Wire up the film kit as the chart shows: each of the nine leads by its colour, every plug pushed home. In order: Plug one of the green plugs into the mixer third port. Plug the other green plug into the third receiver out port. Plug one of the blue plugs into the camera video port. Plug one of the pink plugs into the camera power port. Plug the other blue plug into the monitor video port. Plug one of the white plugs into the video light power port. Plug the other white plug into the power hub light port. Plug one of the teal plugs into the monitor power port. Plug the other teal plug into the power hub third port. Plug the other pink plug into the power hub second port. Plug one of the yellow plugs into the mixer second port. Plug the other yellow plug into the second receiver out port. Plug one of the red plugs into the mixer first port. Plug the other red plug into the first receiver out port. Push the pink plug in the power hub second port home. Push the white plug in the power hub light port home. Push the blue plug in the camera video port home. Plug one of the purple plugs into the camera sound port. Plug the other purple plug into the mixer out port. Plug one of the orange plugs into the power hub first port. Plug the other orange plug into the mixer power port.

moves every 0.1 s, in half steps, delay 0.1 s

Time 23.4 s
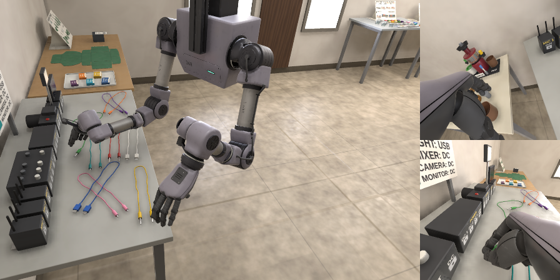C535 R353701519453587483475506597000t512543623i520547625m505543571r489540563l473538557e446668552 L479661395500600500568500573096t515512623i526394624m505394625r484394622l460398603e534663462

Rm500500497r500500497l500500498
Rt505516494i499484492m500500497r500500497l500500498
Rt505512496i499488495m500500497r500501497l500501498
Rt505515494i499485493m500500497l500501498
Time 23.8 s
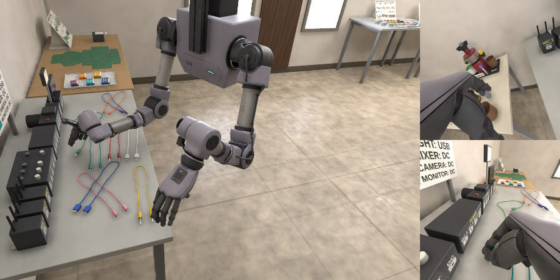C535 R353701519453586483475506597000t512543623i520547625m505543567r489540559l473538554e446668552 L479661395500600500568500573096t515512623i526394624m505394625r484394622l460398603e534663462

Rt505517493i499484492m500501498r500501499
Rt504512496i499489495r500501500l500501499
Rt504513495i499488494m500500501r500500501l500501500
Rt507529486i498472483m500500501r500501500
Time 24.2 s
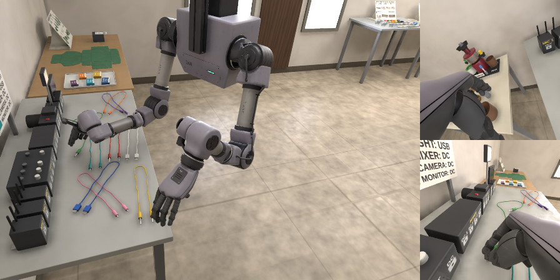C535 R353701519453586483475506597000t512543624i520548625m505544565r488542558l472539553e446668552 L479661395500600500568500573096t515512623i526394624m505394625r484394622l460398603e534663462

Rt507530485i498471482m500500499r500501499l500500499
Rm500501498r500501498l500500499
Rt508520489i499482488
Ri499484489m500500498l500501499
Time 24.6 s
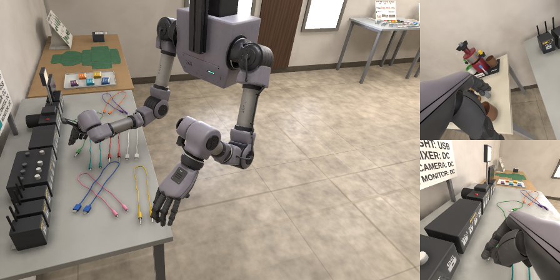C535 R353701519453586483475506597000t510553620i520537620m505545564r488543557l472540552e446668552 L479661395500600500568500573096t515512623i526394624m505394625r484394622l460398603e534663462

hold
Rt505496503i500506503m500499501r500499501l500500501
Ri500506503m500499503r500499503l500499503
Rt505494503i501508503m500499504r500499504l500498504
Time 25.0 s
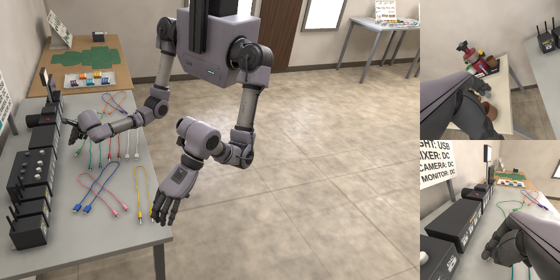C535 R353701519453586483475506597000t510550621i520540622m505545564r488542557l472540552e446668552 L479661395500600500568500573096t515512623i526394624m505394625r484394622l460398603e534663462

Rt505492503i501509504m500499506r500499505l500498504
Rt508524487i498479486m500499503r500499503l500499502
Rm500500498r500500499l500501498
Rt508522488m500500497l500500498
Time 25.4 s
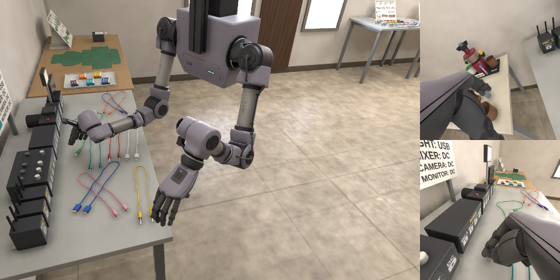C535 R353701519453586483475506597000t511552620i520538620m505544569r489541562l473538556e446668552 L479661395500600500568500573096t515512623i526394624m505394625r484394622l460398603e534663462

Rt507520489m500500498l500500498
Rt506515492i499490494r500500499
Rt504497502i501513506m500499500
Rt504465508i504544510m500498503r500499502l500500501
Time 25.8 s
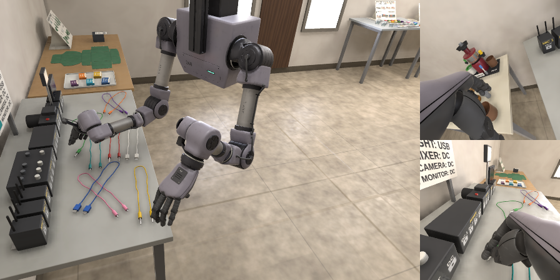C535 R353701519453586483475506597000t510553620i520540621m505545568r488541559l473538553e446668552 L479661395500600500568500573096t515512623i526394624m505394625r484394622l460398603e534663462

Rt502452507i505556506m500499504r500499505l500499503
Rt503443503i505556501m500500505r500499506l500499505
Rt503464497m500500504l500499505
Rt502478496i501514497l500500503
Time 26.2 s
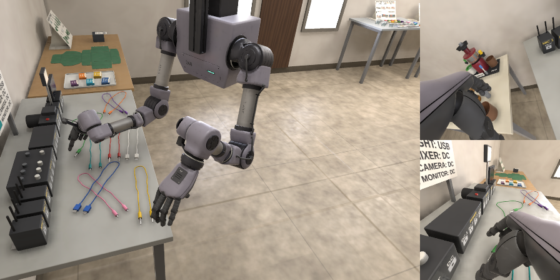C535 R353701519453586483475506597058t514498625i525599627m505544573r489540565l473537558e446668552 L479661395500600500568500573096t515512623i526394624m505394625r484394622l460398603e534663462

Rr500500501
hold
Rt500501500i500498500
R501502502500498500500t500505501i499493501
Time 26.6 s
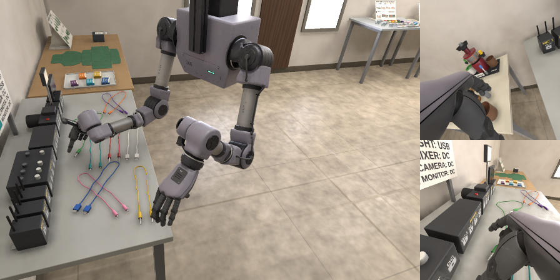C535 R353701519453586483475506597070t515488623i526604625m505543574r489540566l473537559e446668552 L479661395500600500568500573096t515512623i526394624m505394625r484394622l460398603e534663462

R500504504502492499500t500508501i499490501
R500508507502486499500t500510501i499489501
R497510511502482499500t500511500i499489496
R497514515503478498500t500511495i499489491
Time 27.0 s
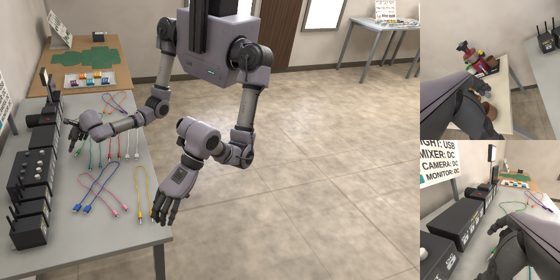C535 R353703521455587480467505594051t515500624i524589625m505543574r489540566l473537559e447669556 L479661395500600500568500573096t515512623i526394624m505394625r484394622l460398603e534663462

R497514515503474498500t500511490i499490487
R499516514502472496500t500510486i499491488
R497516515505472497500t500510489i499491493
R496516516503472498500t500510493i499491497
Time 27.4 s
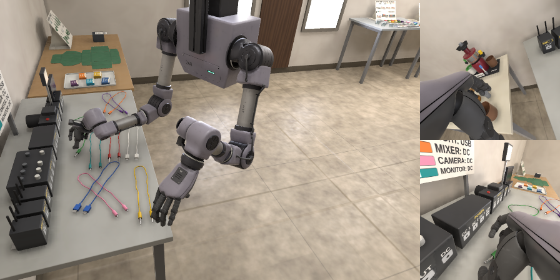C535 R353706524462589474448503586030t515514611i524576610m505543574r489540566l473537559e449671564 L479661395500600500568500573096t515512623i526394624m505394625r484394622l460398603e534663462

R496516516503474498500t500510497
R496516516503472498500i499495500
R496516514502472496500i500496500
R496516514502472496500
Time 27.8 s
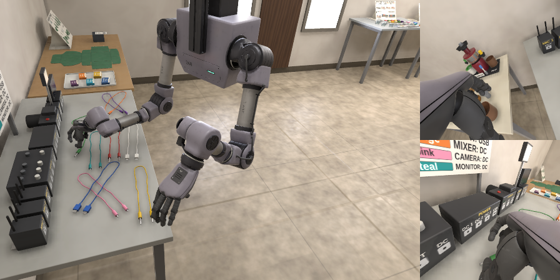C535 R352710527469590470434502575017t515524608i523569610m505543574r489540566l473537559e449672570 L479661395500600500568500573096t515512623i526394624m505394625r484394622l460398603e534663462

R495516515503474498500
R497516515505474497500t500499500
R496516514503472498500t501500500i500497499m500500499r500500499
R496516514503472498500t500499500i500501500m500501500r500501500
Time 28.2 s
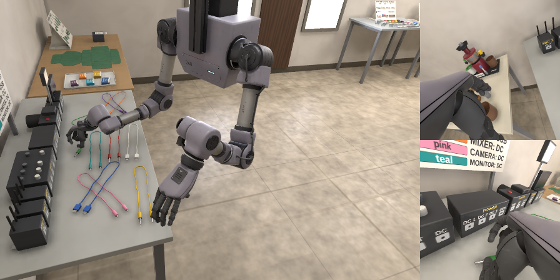C535 R352714530478592467418502558015t515524608i523566610m505543574r489540566l473537559e448672581 L479661395500600500568500573096t515512623i526394624m505394625r484394622l460398603e534663462

R496516514503474498500t500501500m500500501r500500501
R496516514503474498500t500502500i500502500m500500501r500500501
R497516511502472496500
R498514513504474495500t500501500
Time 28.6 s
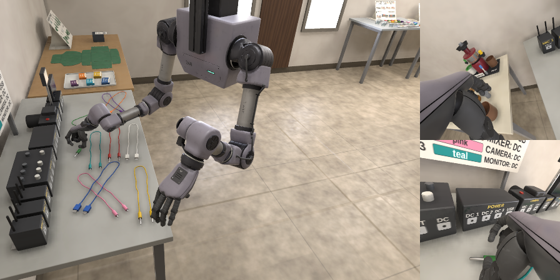C535 R352718533487593466408502540015t516526608i523567609m505544575r489540566l473537559e446671589 L479661395500600500568500573096t515512623i526394624m505394625r484394622l460398603e534663462

R498510513503478498500
R499508510502482499500
R500508507502488499500
R499504503502494499500
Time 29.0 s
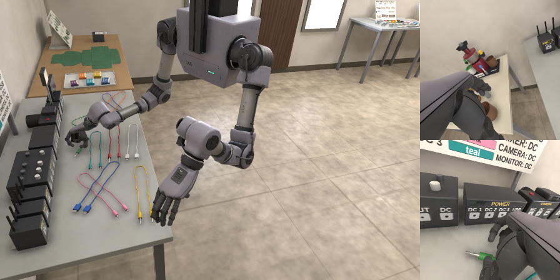C535 R351720535493594467404503527014t516526608i523567609m505544575r489540566l473537559e445670593 L479661395500600500568500573096t515512623i526394624m505394625r484394622l460398603e534663462

R498502501
hold
R500500500
hold
hold
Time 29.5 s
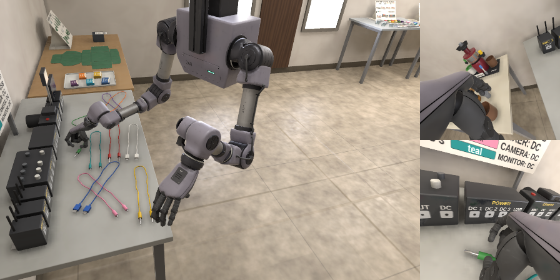C535 R351720535494594467404503526014t516526608i523567609m505544575r489540566l473537559e444669594 L479661395500600500568500573096t515512623i526394624m505394625r484394622l460398603e534663462

hold
R500506500
R503512501
R503516501
R503518501
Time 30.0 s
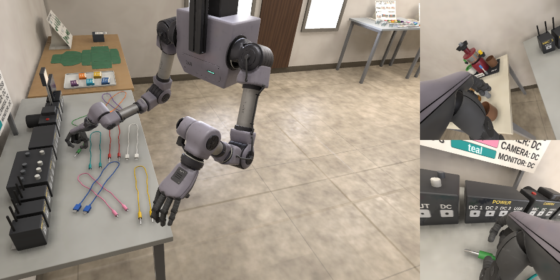C535 R352721535494594467404503526014t516526608i523567609m505544575r489540566l473537559e445670593 L479661395500600500568500573096t515512623i526394624m505394625r484394622l460398603e534663462

R503516498
R503514498
R503508501
hold
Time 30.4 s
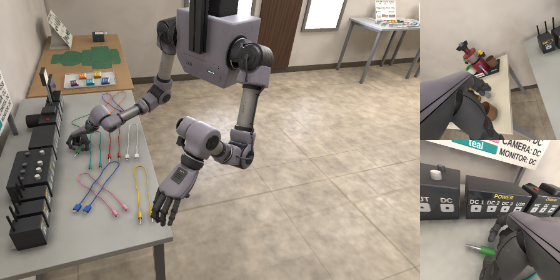C535 R352725535494594467404503526014t516526608i523567609m505544575r489540566l473537559e446670592 L479661395500600500568500573096t515512623i526394624m505394625r484394622l460398603e534663462

R500500500
hold
hold
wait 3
R500502500
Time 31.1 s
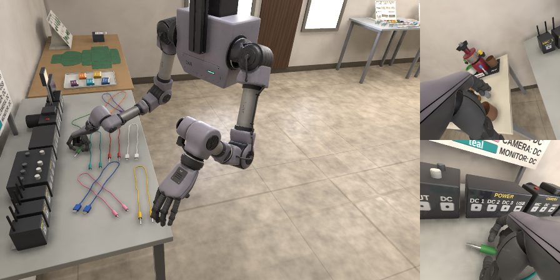C535 R352725535494594467404503526014t516526608i523567609m505544575r489540566l473537559e446670592 L479661395500600500568500573096t515512623i526394624m505394625r484394622l460398603e534663462

hold
R500502500
R500502500
R500502500
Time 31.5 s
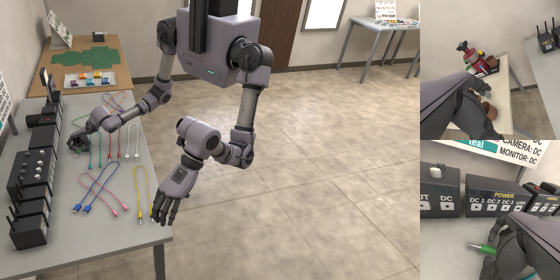C535 R352725535494594467404503526014t516526608i523567609m505544575r489540566l473537559e446670592 L479661395500600500568500573096t515512623i526394624m505394625r484394622l460398603e534663462

R500504500
hold
hold
R498502501
hold
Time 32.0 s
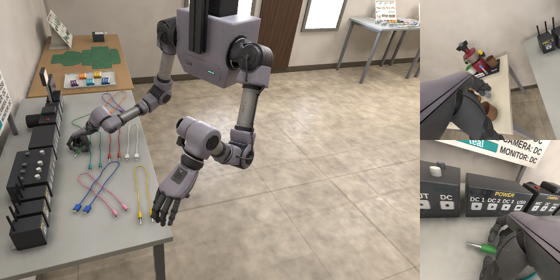C535 R352726535494594467404503526014t516526608i523567609m505544575r489540566l473537559e446670592 L479661395500600500568500573096t515512623i526394624m505394625r484394622l460398603e534663462

R500502500
R500502500
hold
R500502500
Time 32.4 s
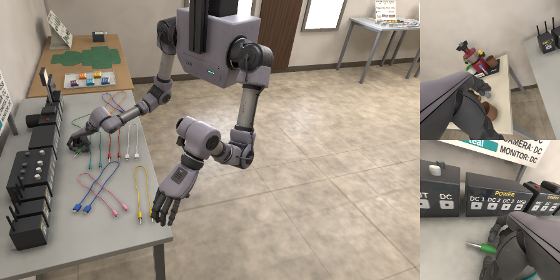C535 R352726535494594467404503526014t516526608i523567609m505544575r489540566l473537559e446670592 L479661395500600500568500573096t515512623i526394624m505394625r484394622l460398603e534663462

R500504500
R500504500
R500504500
hold
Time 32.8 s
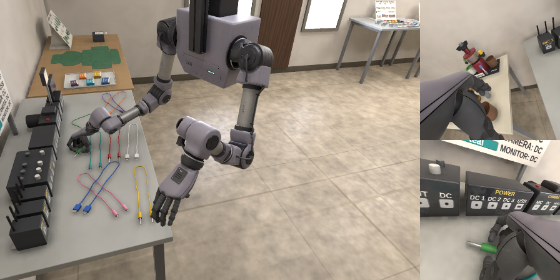C535 R352727535494594467404503526014t516526608i523567609m505544575r489540566l473537559e446670591 L479661395500600500568500573096t515512623i526394624m505394625r484394622l460398603e534663462

R501504502
R500500500
hold
R500500500
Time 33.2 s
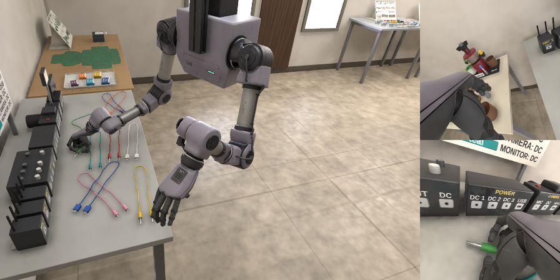C535 R352727535494594467404503526014t516526608i523567609m505544575r489540566l473537559e446670591 L479661395500600500568500573096t515512623i526394624m505394625r484394622l460398603e534664462

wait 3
Rt500502500i500497500
Rt500504500i500495500
hold
Ri500495500
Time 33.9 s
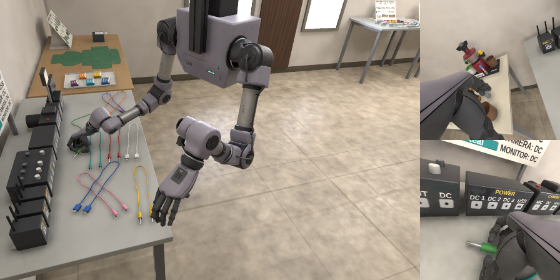C535 R352727535494594467404503526012t516527608i523565609m505544575r489540566l473537559e446670591 L479661395500600500568500573096t515512623i526394624m505394625r484394622l460398603e534663462

Rt500502500i500495500
Ri500495500
Rt500502500i500495500
Rt500503500i500495500
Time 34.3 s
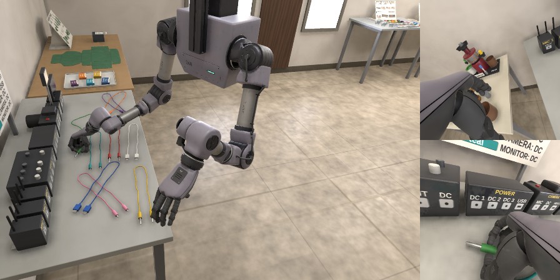C535 R352727535494594467404503526005t516531608i522558609m505544575r489540566l473537559e446670592 L479661395500600500568500573096t515512623i526394624m505394625r484394622l460398603e534663462

Rt499499500i500499500
R501502502t500502499i500498498m500500498r500500499
Rt500503498i500497497m500500497r500500497l500500497
Ri500497498m500500497
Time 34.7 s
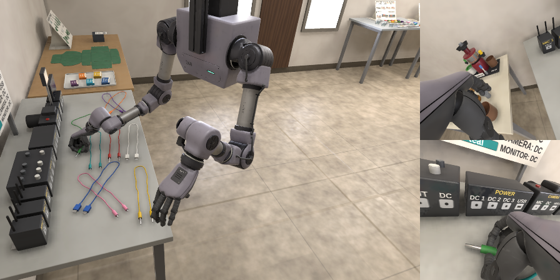C535 R352727535494594467404503526004t516531608i522556609m505544574r489540566l473537559e446670592 L479661395500600500568500573096t515512623i526394624m505394625r484394622l460398603e534663462

R500502500t500504500i499496499m500500497r500500497
Rm500500497r500500497l500500498
Rm500500497r500500497l500500498
Rt501504499m500500497r500500497l500500498
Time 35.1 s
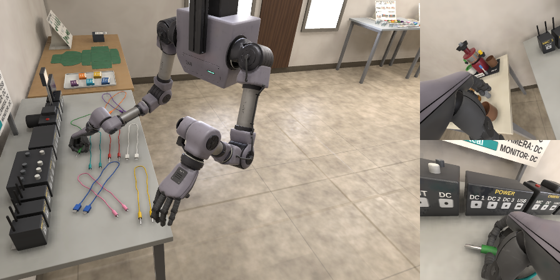C535 R352727535494594467404503526003t515532608i522556609m505544570r489540562l473537556e446670592 L479661395500600500568500573096t515512623i526394624m505394625r484394622l460398603e534663462

hold
Rm500500497r500501498l500501498
hold
hold
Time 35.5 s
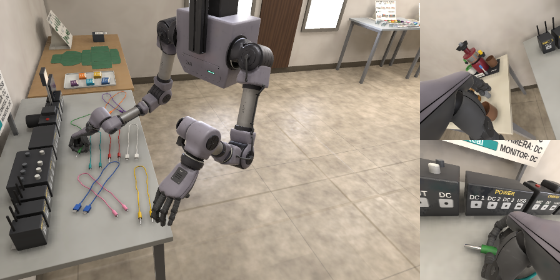C535 R352727535494594467404503526002t516532608i522556610m505544566r488541559l473538553e446670592 L479661395500600500568500573096t515512623i526394624m505394625r484394622l460398603e534663462

Ri500496498m500501498r500501499l500501499
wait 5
R500494500
R502486499
R500482500
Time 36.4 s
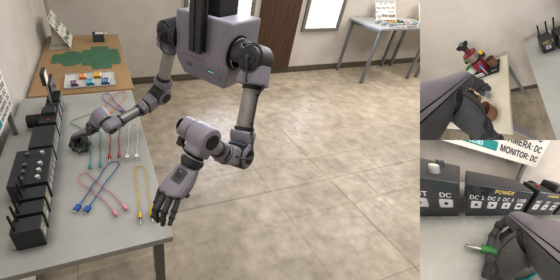C535 R352727535494594467404503526003t515532608i522556610m505545564r488542558l472539552e446670592 L479661395500600500568500573096t515512623i526394624m505394625r484394622l460398603e534664462

R500480500t501503499i500497498m500500501
R500480500t501502500m500499502r500500501l500500501
R500482500m500499503l500500502
R500488500r500499502
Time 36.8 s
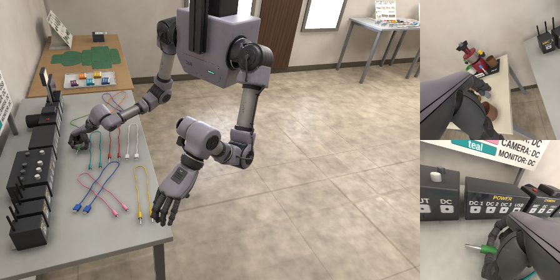C535 R352723535494594467404503526003t516532608i522556609m505545565r488542558l472539552e446670593 L479661395500600500568500573096t515512623i526394624m505394625r484394622l460398603e534663462

Ri500498499
hold
hold
R501498497499502498500t501506498i500496498m500500501
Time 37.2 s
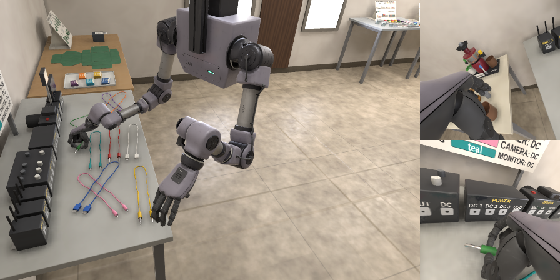C535 R352721535494594467404503526003t516531609i522556609m505544567r488541560l473539554e446670594 L479661395500600500568500573096t515512623i526394624m505394625r484394622l460398603e534663462

R502496492499506498500t501509496i499493496m500500499r500501499l500500499
R503494485499512498500t501509496i499492496m500501498r500501498l500500498
R504492479498516497500t501509496i499491496m500500497r500501497l500501498
R506490478499520494500t502509496m500500497l500501498
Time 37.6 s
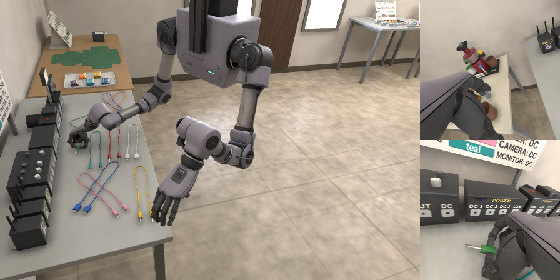C535 R353720533493594466405504532002t515533608i522555609m505544566r488542558l472539553e446671589 L479661395500600500568500573096t515512623i526394624m505394625r484394622l460398603e534663462

R507490477499522494500m500501498r500501498
R508490474497522495500t503509496
R508492474497522495500t503510496i499491495m500501499
R507494473499522494500
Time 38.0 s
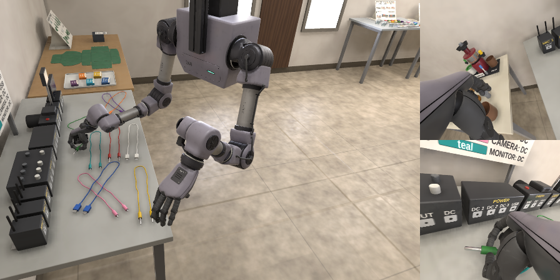C535 R355718528491593465412509547002t514533608i522555610m505545563r488543556l472540551e447672580 L479661395500600500568500573096t515512623i526394624m505394625r484394622l460398603e534664462

R504494472500522496500
R504496472500522496500
R506496471499524494500
R506494471497524495500
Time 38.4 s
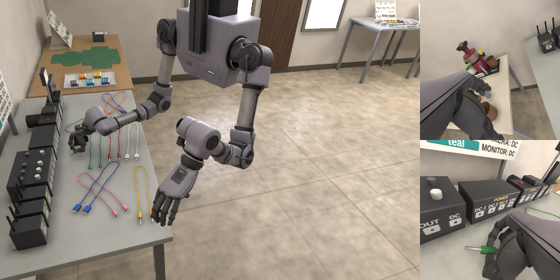C535 R356717522489594466422513561002t514533608i522555609m505545563r488543556l472540551e447671570 L479661395500600500568500573096t515512623i526394624m505394625r484394622l460398603e534664462

R505496469497522495500
R508496470499522494500
R506496471499522494500
R506496471499522494500
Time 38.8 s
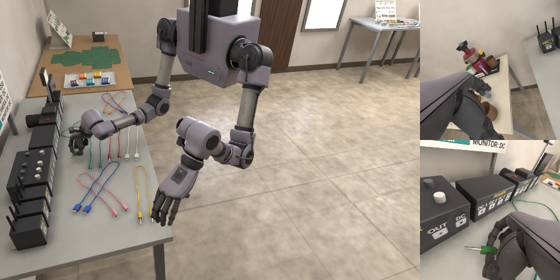C535 R357716516488593467433517572002t514533608i522555609m505545563r488543556l472540551e446670563 L479661395500600500568500573096t515512623i526394624m505394625r484394622l460398603e534664462

R505498474499522494500
R505500474497522495500
R505502474498522497500
R504504472496522498500
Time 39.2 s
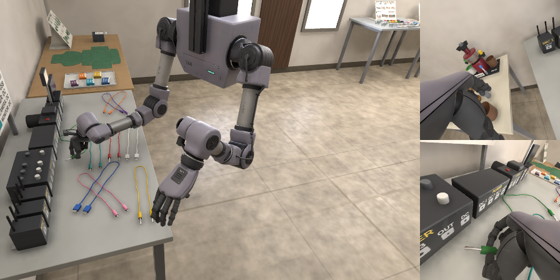C535 R358716510486593467448521583002t514533608i522555609m505545563r488543556l472540551e444668552 L479661395500600500568500573096t515512623i526394624m505394625r484394622l460398603e534664462

R503504470495522496500t504510495
R502502471495522496500
R501502469494522497500
R501508469495524496500
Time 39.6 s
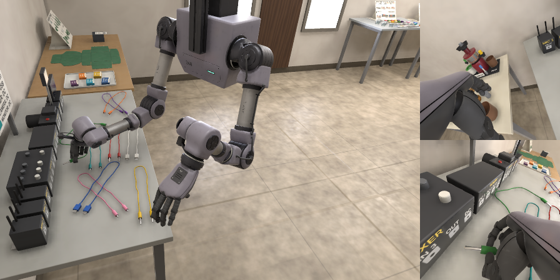C535 R359716503482593467463525590002t515533608i522555609m505545563r488543556l472540551e441664545 L479661395500600500568500573096t515512623i526394624m505394625r484394622l460398603e534664462

R501510469495524496500
R500510468495522496500
R502510468496520498500
R503510470496520498500
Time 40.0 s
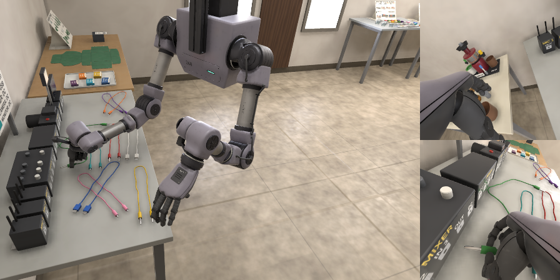C535 R359718497479592467480529594002t515533608i522555610m505545563r488543556l472540551e438660538 L479661395500600500568500573096t515512623i526394624m505394625r484394622l460398603e534664462

R504508475496518498500
R501506481496514498500
R500506488497508499500
R500502496
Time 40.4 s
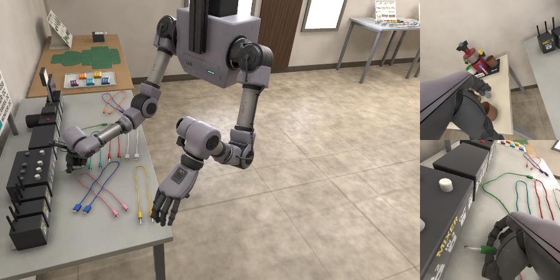C535 R359720492477592467491532594002t515533608i522555610m505545563r488543556l472540551e435657534 L479661395500600500568500573096t515512623i526394624m505394625r484394622l460398603e534664462

R499500498500502500500
hold
hold
R501500502
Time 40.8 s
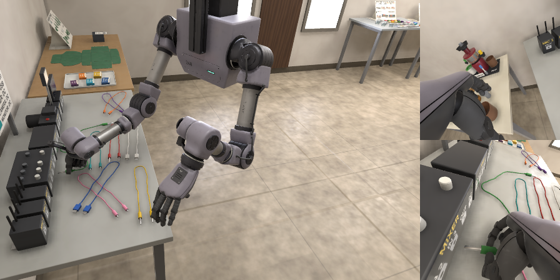C535 R359720491476591467493532594002t515533608i522555610m505545563r488543556l472540551e435656533 L479661395500600500568500573096t515512623i526394624m505394625r484394622l460398603e534663462

hold
hold
R499500498
R497500499500502500500
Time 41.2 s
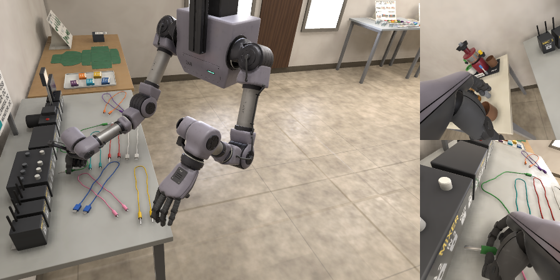C535 R359720491476591467493532594002t515533608i522555610m505545563r488543556l472540551e435656533 L479661395500600500568500573096t515512623i526394624m505394625r484394622l460398603e534663462

R495498499500504500500
R494496497500504500500
R492496495500504500500
R491496496500506500500
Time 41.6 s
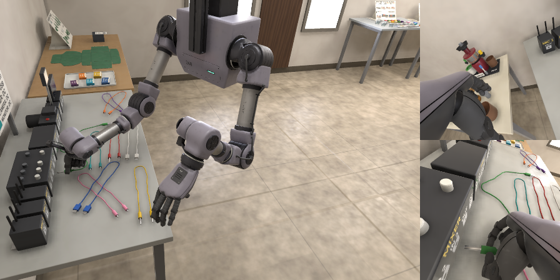C535 R358720490475591468496532595002t515533608i522555610m505545563r488543556l472540551e433655532 L479661395500600500568500573096t515512623i526394624m505394625r484394622l460398603e534663462

R492496498500506500500
R495496499501504497500
R496496498501504497500
R495496499
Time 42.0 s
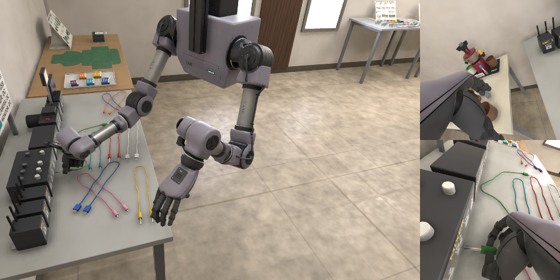C535 R356719490475592469500532595002t515533608i522555610m505545563r488543556l472540551e431653530 L479661395500600500568500573096t515512623i526394624m505394625r484394622l460398603e534663462

hold
hold
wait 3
R499500498
R498500497
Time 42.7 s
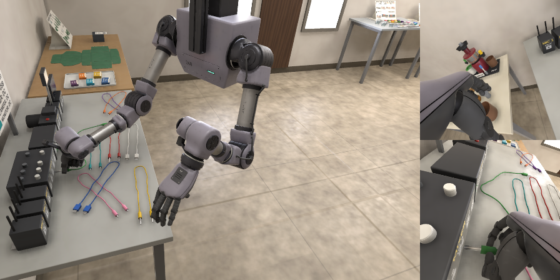C535 R356719490475592469500532595002t515533608i522555610m505545563r488543556l472540551e430652530 L479661395500600500568500573096t515512623i526394624m505394625r484394622l460398603e534663462

R498500497
R498500497
R497502499
R496500500
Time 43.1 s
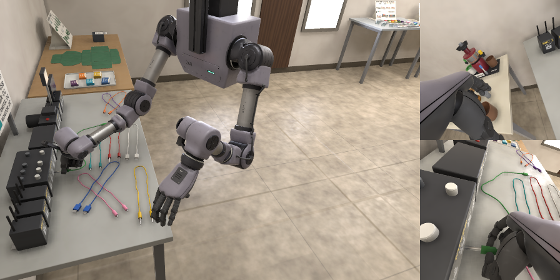C535 R355719489475592469500532595002t515533608i522555610m505545563r488543556l472540551e430651529 L479661395500600500568500573096t515512623i526394624m505394625r484394622l460398603e534663462

hold
R497500499
R497502499
R495500499
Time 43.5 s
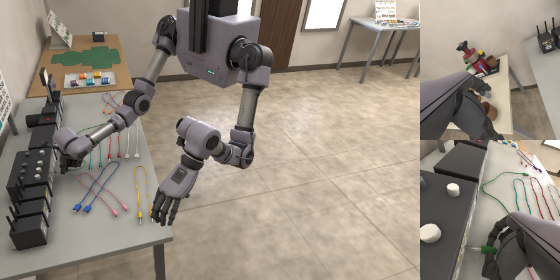C535 R355719489475592469500532595002t515533608i522555610m505545563r488543556l472540551e429651529 L479661395500600500568500573096t515512623i526394624m505394625r484394622l460398603e534663462

R495500499
R495500499
R495498499
R496498498
